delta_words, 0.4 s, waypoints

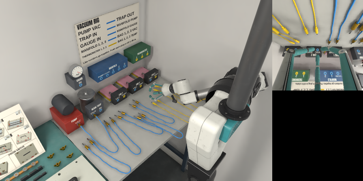R 102 1013 1179, -55 64 54, -84 -38 -40, 26, tips 0 -19 199, 17 10 200, -17 10 199. Base. Camera 1101, 0 64 77, 100 0 0

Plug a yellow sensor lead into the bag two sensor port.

R right 113 down 28 away 64 tipnear 3 tipright 3 close 1t500500500i499499499m500500500 B500500500
